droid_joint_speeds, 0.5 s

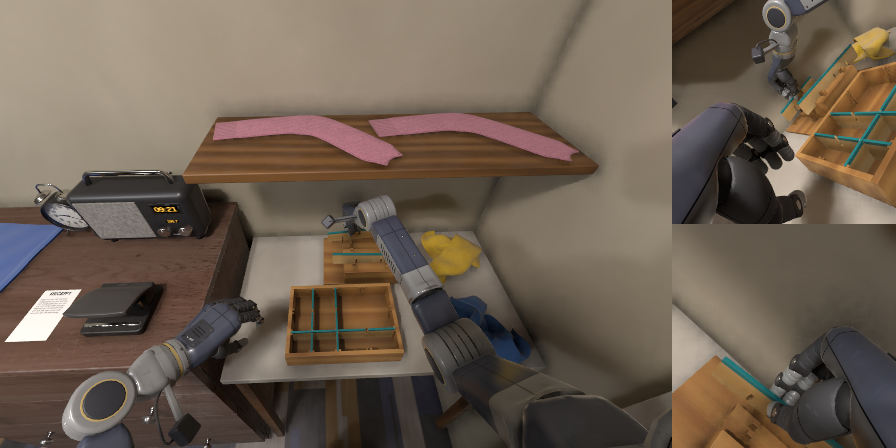R joints -1 45 -20 55 8 -54 9, 694 -76 875, 13 3 -99, 97 18 13, 0, tips 15 38 124, 20 52 125, 4 51 125, -12 49 121, -28 50 109. L joints 9 -21 15 128 61 -72 -59, 369 152 937, 37 -29 -88, -70 54 -47, 29, tips 15 -25 124, 21 -69 125, 4 -69 125, -12 -70 122, -28 -72 109. Torso joints 609. Base. Head -3 44. Camera 115 -4 1473, 71 -4 -70, -5 -100 0

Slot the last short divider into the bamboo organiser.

[0.01, -0.01, 0.00, 0.02, 0.00, 0.00, -0.02, 1.00, 0.002, 0.013, -0.008, 0.001, -0.008, -0.005, 0.001, -0.006, -0.003, 0.001, -0.002, 0.000, 0.000, -0.002, 0.000, 0.00, 0.00, 0.00, 0.00, 0.00, 0.00, 0.00, 0.69, 0.000, 0.000, 0.000, 0.000, 0.000, 0.000, 0.000, 0.000, 0.000, 0.000, 0.000, 0.000, 0.000, 0.000, 0.000, 0.000, 0.000, 0.000, 0.000, 0.00, 0.00]
